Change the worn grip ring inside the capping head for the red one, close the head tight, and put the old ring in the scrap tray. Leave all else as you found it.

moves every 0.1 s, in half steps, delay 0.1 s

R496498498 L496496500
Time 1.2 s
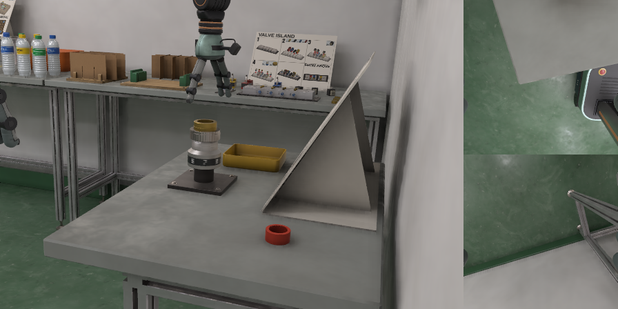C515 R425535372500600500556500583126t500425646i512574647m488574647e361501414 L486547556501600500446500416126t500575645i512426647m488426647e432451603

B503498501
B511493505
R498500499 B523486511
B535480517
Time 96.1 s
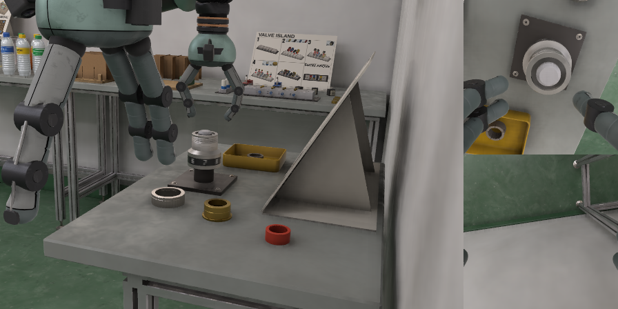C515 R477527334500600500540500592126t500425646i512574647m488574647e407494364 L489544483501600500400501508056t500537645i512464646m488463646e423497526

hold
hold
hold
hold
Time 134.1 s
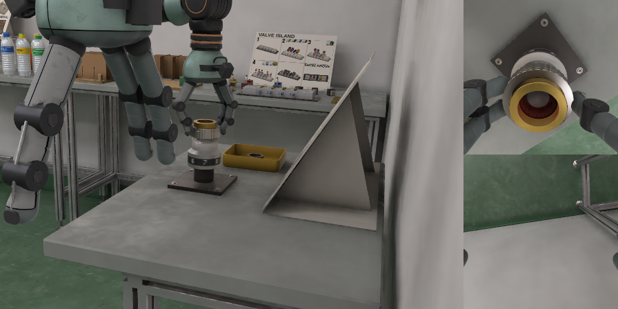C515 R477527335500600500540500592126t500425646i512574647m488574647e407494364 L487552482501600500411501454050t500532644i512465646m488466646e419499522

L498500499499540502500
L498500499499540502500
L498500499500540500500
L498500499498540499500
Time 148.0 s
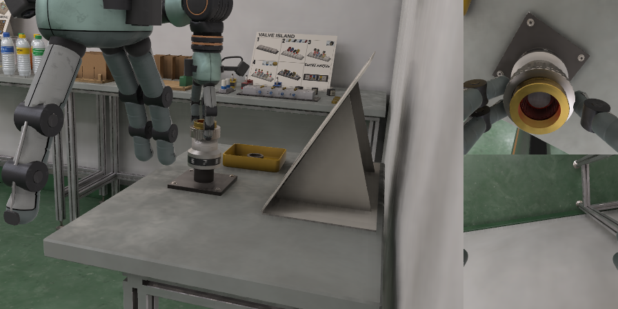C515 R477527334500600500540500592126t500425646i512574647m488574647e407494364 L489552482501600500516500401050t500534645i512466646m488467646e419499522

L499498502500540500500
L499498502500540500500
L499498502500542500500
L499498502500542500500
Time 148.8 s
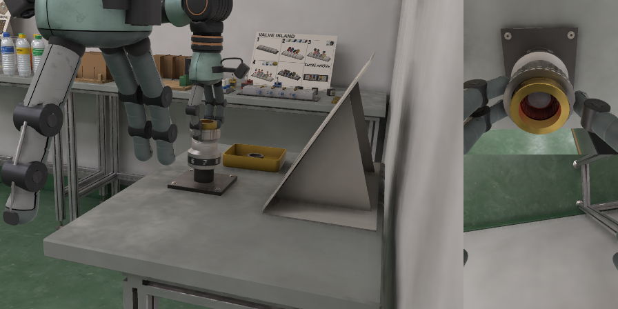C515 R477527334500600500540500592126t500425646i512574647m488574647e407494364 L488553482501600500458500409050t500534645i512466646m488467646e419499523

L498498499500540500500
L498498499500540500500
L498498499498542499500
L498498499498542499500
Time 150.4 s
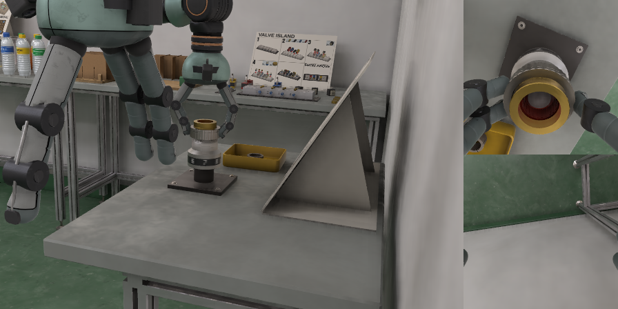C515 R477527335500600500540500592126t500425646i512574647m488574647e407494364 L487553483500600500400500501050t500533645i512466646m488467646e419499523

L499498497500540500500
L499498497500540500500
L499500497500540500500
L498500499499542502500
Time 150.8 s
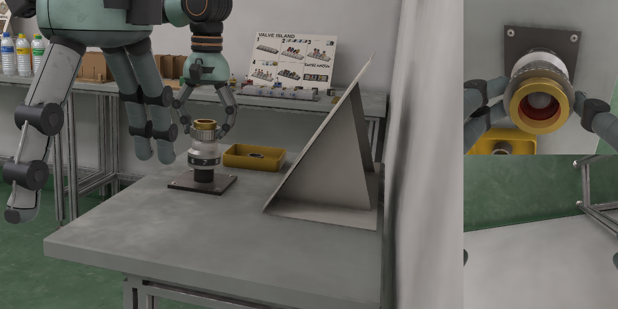C515 R477527335500600500540500592126t500425646i512574647m488574647e407494364 L487553483500600500406500533050t500534645i512466646m488467646e419499523

L498498499499540502500
L498498499500540500500
L496498498500542500500
L496498498500542500500
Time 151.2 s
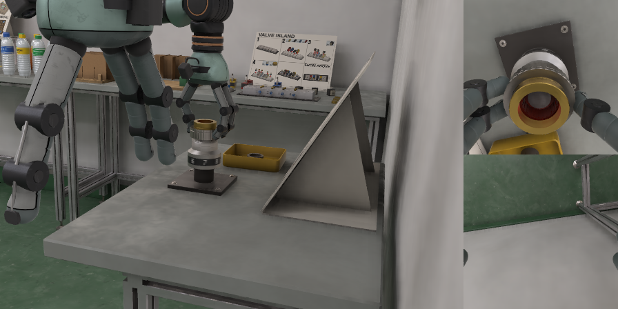C515 R477527335500600500540500592126t500425646i512574647m488574647e407494364 L487553484500600499417500556050t500534645i512466646m488467646e419499523

L496498498500540500500
L496498498500540500500
L496498498500542500500
L496498498500542500500
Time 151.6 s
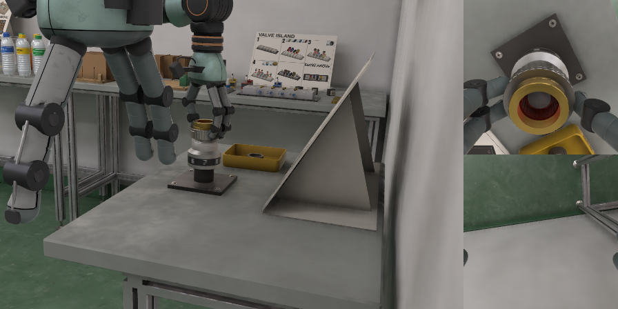C515 R477527335500600500540500592126t500425646i512574647m488574647e407494364 L487553484500600499437501578050t500533645i512466646m488467646e419499523

L496498498500540500500
L496500498500540500500
L496500498502542501500
L496498498502542501500
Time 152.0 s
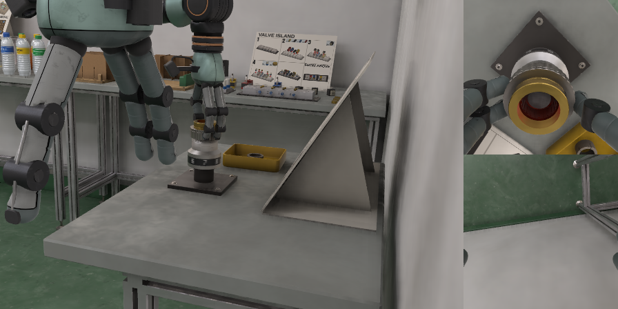C515 R477527335500600500540500592126t500425646i512574647m488574647e407494364 L488553484500600499463501593050t500533645i512466646m488467646e419499524

L496500498500540500500
L496500498500540500500
L494498498500542500500
L494498498499542502500
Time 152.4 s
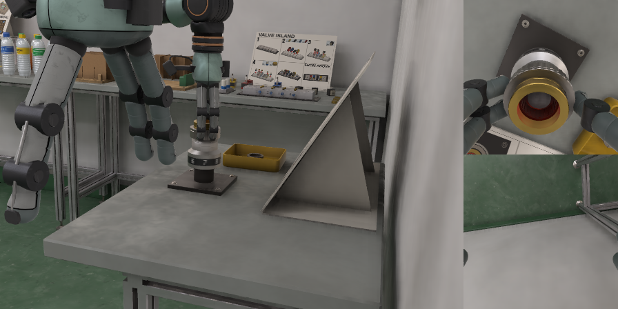C515 R477527335500600500540500592126t500425646i512574647m488574647e407494364 L488553484500600500495500600050t500534645i512466646m488467646e419499523

L494498498499540502500
L494498498502540501500
L494498498502540501500
L494498500500542500500
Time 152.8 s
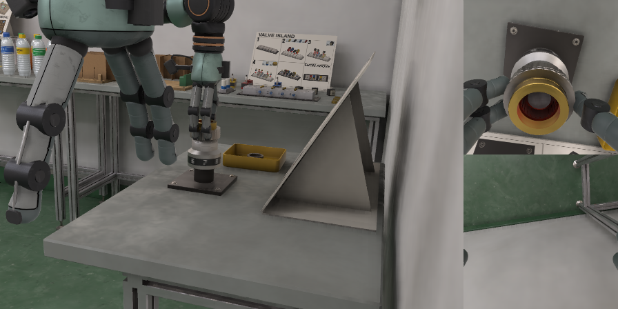C515 R477527335500600500540500592126t500425646i512574647m488574647e407494364 L488553484499600500521500598050t500534645i512466646m488467646e419499523

L494498500500542500500
L494498500500540500500
L494498500500540500500
L494498500500540500500
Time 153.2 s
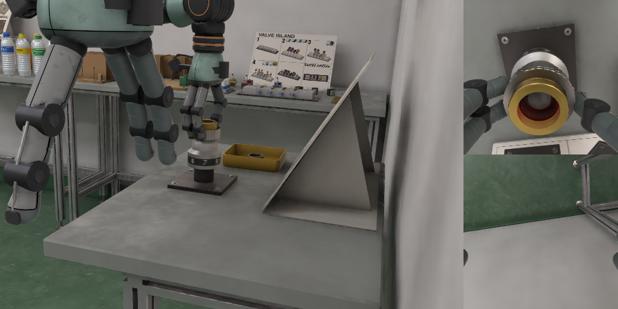C515 R477527335500600500540500592126t500425646i512574647m488574647e407494364 L489553484499600500549500587050t500534645i512466646m488467646e419499523

L494498500500542500500
L494498500502542501500
L496498500502542501500
L496498500500540500500
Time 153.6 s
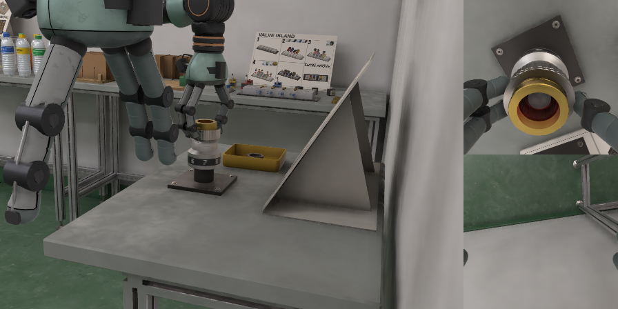C515 R477527335500600500540500592126t500425646i512574647m488574647e407494364 L489553484499600500572500569050t500534645i512466646m488467646e419499523

L496498500500540500500
L496498500500540500500
L496498500500542500500
L496498500500542500500
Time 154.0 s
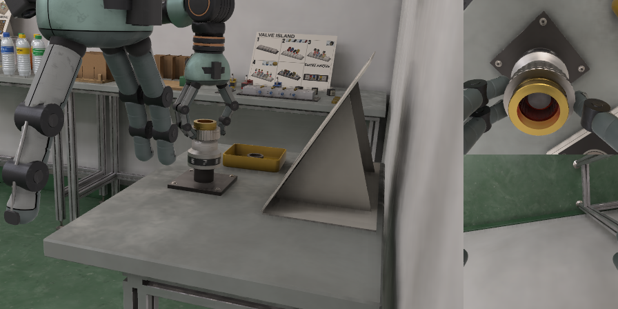C515 R477527335500600500540500592126t500425646i512574647m488574647e407494364 L489553484499600500591501542050t500534645i512466646m488467646e419499523

L496498500500542500500
L496498500500540500500
L496498500501540498500
L496498500501542498500
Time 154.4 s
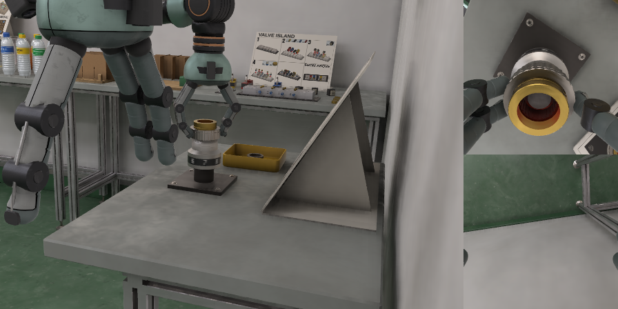C515 R477527334500600500540500592126t500425646i512574647m488574647e407494364 L489553484499600500599501517050t500534645i512466646m488467646e419499523

L496500500500540500500
L495500502500540500500
L495500502500540500500
L495500502500540500500
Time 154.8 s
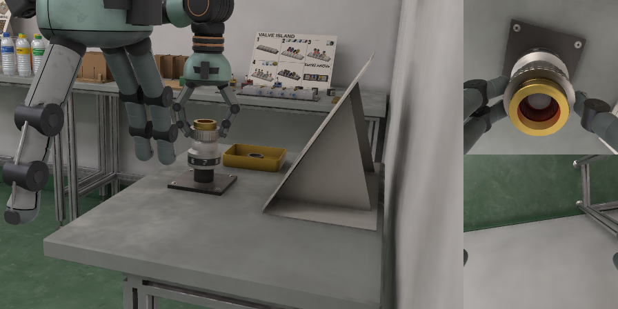C515 R477527334500600500540500592126t500425646i512574647m488574647e407494364 L489553483500600500599500484050t500534645i512466646m488467646e419499523

L497498503500534500500
L496498500500524500500
hold
L497498501501504498500
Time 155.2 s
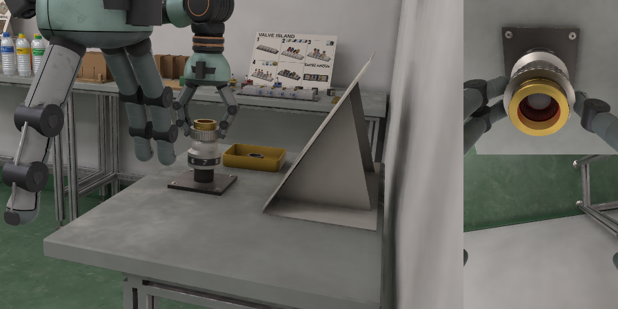C515 R477527334500600500540500592126t500425646i512574647m488574647e407494364 L489553483500600500594500467050t500534645i512466646m488467646e419499522

hold
hold
L497498503500500500500
Lt500473492i500521495m500521495
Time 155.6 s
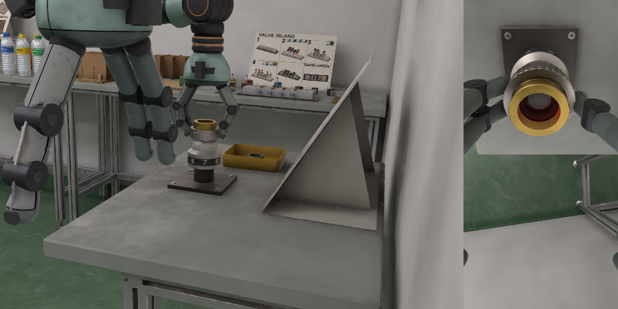C515 R477527334500600500540500592126t500425646i512574647m488574647e407494364 L489553483500600501594500466050t500534645i512466646m488467646e419499522

Lt500490498i500507499m500507499
Lt500501500i500499500m500499500
Lt500502500i500498500m500498500
Lt500502500i500497500m500497500
Lt500503500i500496500m500496500
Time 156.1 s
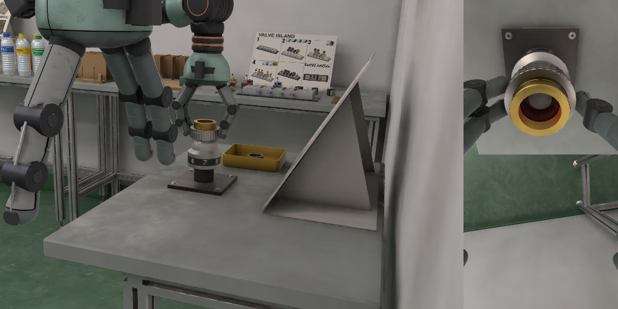C515 R477527334500600500540500592126t500425646i512574647m488574647e407494364 L489553483500600501594500466055t500537645i512465646m488465646e419499523

Lt500511500i500490500m500489500
Lt500512500
Lt500508500
Lt500502500m500497500
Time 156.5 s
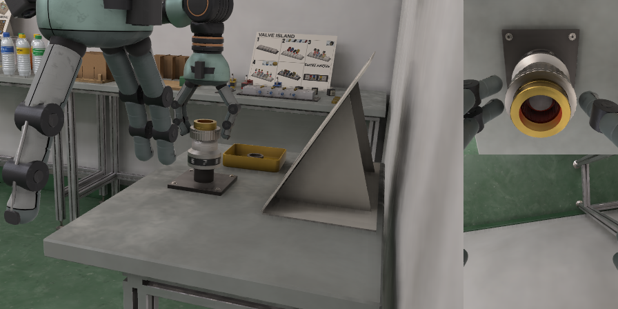C515 R477527335500600500540500592126t500425646i512574647m488574647e407494364 L489553483500600501594500466074t500547645i512456646m488456646e419499523

L498498499500496500500i500499501
L498498499500480500500i500499501
L498498499500458500500
L498498499500432500500
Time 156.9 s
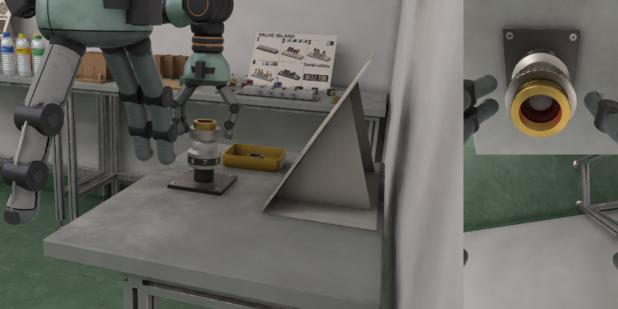C515 R477527334500600500540500592126t500425646i512574647m488574647e407494364 L489553483500600501596500472076t500547645i512454647m488454646e419499523

L498498499500412500500
L497498501500402500500
L497498501500400500500
L497498501500398500500
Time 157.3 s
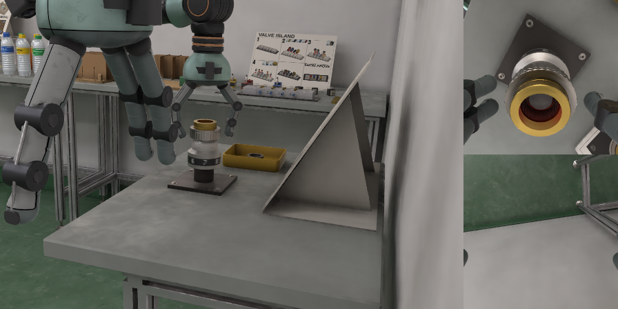C515 R477527334500600500540500592126t500425646i512574647m488574647e407494364 L489553484499600501593500537076t500547645i512454647m488454646e419499523

L498498499500400500500
L498498499500398500500
L498498499500398500500
L497498501500400500500
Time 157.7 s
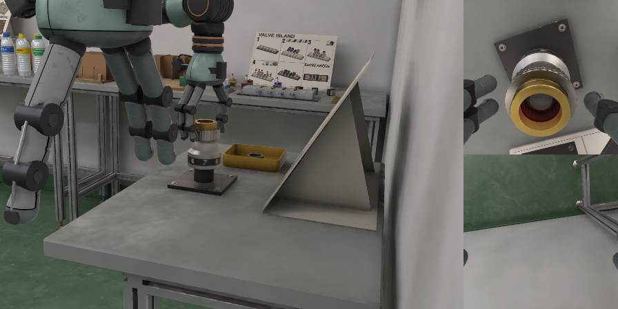C515 R477527335500600500540500592126t500425646i512574647m488574647e407494364 L488553484499600500553500585076t500547645i512454647m488454646e419499523

L497498501500400500500
L497498501500400500500
L498498499500398500500
L498498499500400500500
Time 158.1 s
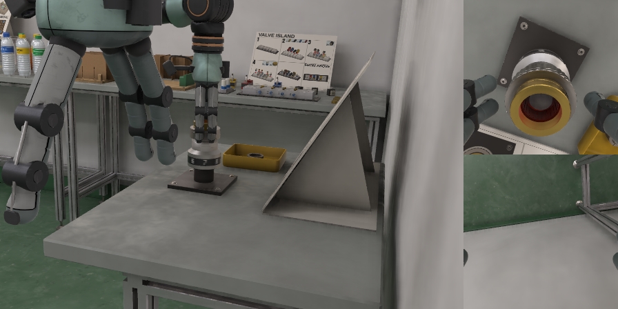C515 R477527335500600500540500592126t500425646i512574647m488574647e407494364 L488553484499600500474500597076t500547645i512454647m488454646e419499523

L498498499500402500500
L498498499500398500500
L498498499500400500500
L497498501500398500500
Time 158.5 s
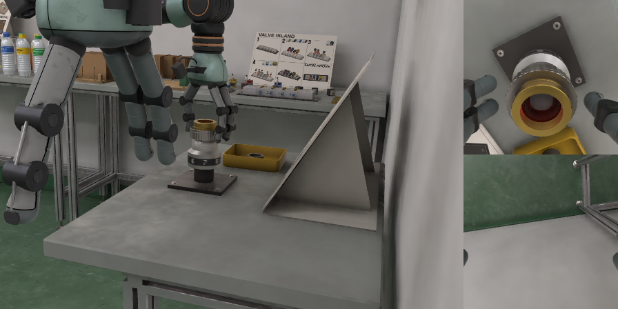C515 R477527334500600500540500592126t500425646i512574647m488574647e407494364 L487553483499600499417500556076t500547645i512454647m488454646e419499523

L497500501500400500500
L497500501500400500500
L496498498500400500500
L496496498500398500500
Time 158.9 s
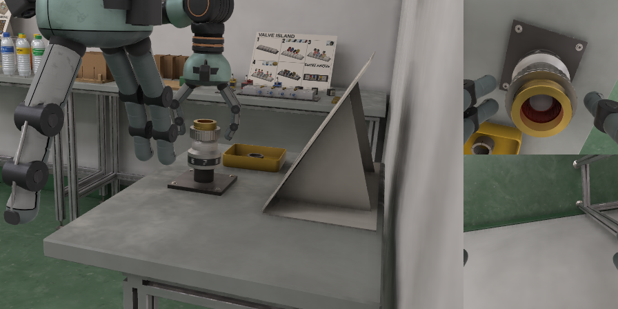C515 R477527335500600500540500592126t500425646i512574647m488574647e407494364 L488553483500600499401500488076t500547645i512454647m488454646e419499523

L496496498501398498500
L497498501501400498500
L497498501500402500500
L497500501500400500500
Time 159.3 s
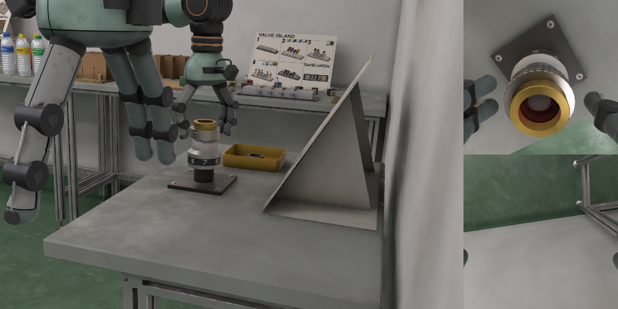C515 R477527334500600500540500592126t500425646i512574647m488574647e407494364 L488553482501600500433500426076t500547645i512454647m488454646e419499523

L499500502500398500500
L498500499500400500500
L498498499500400500500
L498498499500398500500
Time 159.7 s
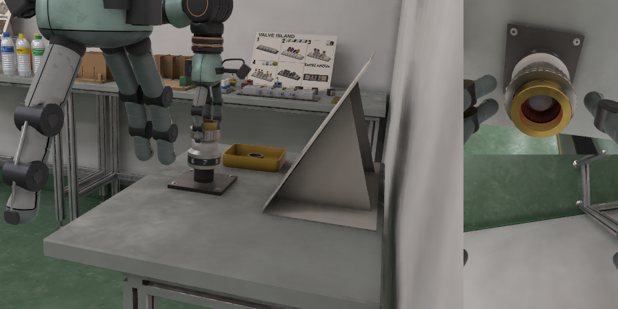C515 R477527335500600500540500592126t500425646i512574647m488574647e407494364 L489553482501600500490500400076t500547645i512454647m488454646e419499523

L498498499500402500500
L498498499500420500500
L497498501500440500500
L499498502500468500500
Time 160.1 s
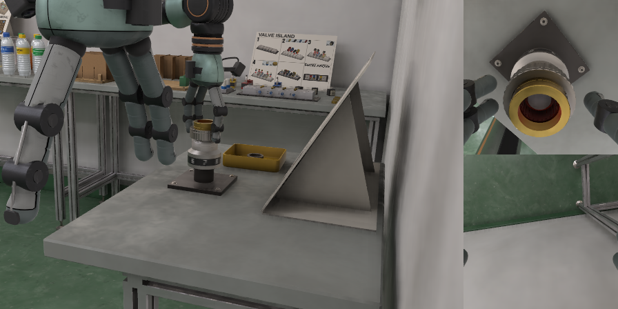C515 R477527334500600500540500592126t500425646i512574647m488574647e407494364 L489553482500600500555500416076t500547645i512454647m488454646e419499522

hold
hold
Lt500497501i500503500m500503501
L496498498t500493500i500504499m500505500
